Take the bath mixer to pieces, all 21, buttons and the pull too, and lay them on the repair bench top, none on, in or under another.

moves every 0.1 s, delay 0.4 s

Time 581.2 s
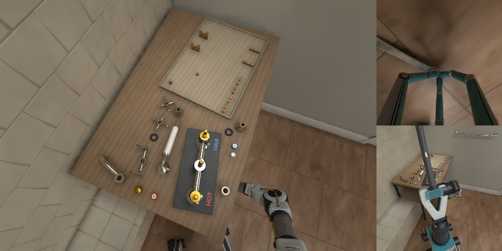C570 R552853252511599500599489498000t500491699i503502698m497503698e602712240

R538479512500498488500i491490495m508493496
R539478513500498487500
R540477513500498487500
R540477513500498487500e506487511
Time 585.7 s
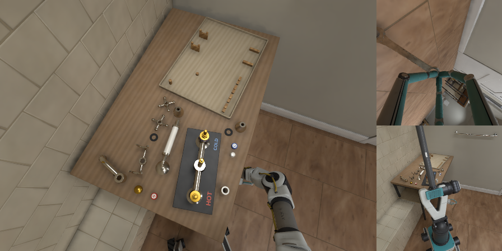C570 R616809275589544513544410506000t500490699i503501698m496502699e596698257

R499496496502493491500e475509499
R499496497503492491500e474510498
R500496497503492490500e476513494
R500497496503492490500
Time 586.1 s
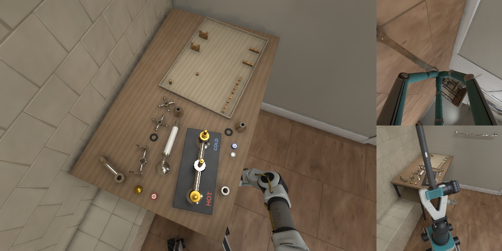C570 R616808275591537519536407508000t500489699i503501698m496501699e592700256

R500498495503492490500
R499499495504492490500
R500499495504492490500
R500500496504492491500
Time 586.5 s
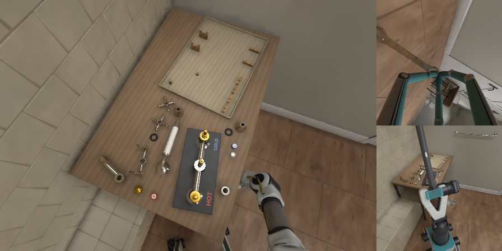C570 R616806275592526529525404508000t500489699i503500698m496501699e585704255

R501500496504492491500
R501500497504493492500
R500501496503493493500
R500500497503494494500
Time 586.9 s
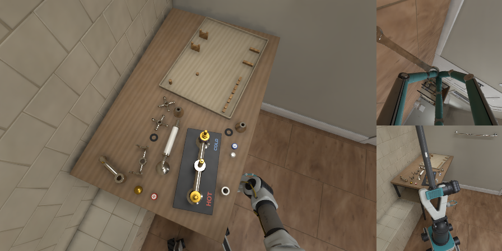C570 R616806274591515538513401506000t500489699i503500698m496501699e579709250

R500500497502495495500
R500499498502497497500
hold
Rt501512495m504495498
